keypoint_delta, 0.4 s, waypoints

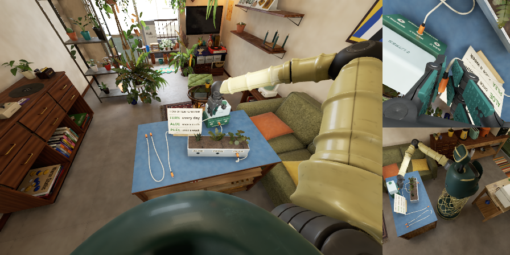R 148 611 706, -3 97 25, -86 10 -51, 14. Base. Head -11 48. Camera 852, 0 74 67, 100 0 0

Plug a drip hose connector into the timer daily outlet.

R538531524492510452511503474 B500500500 E500500
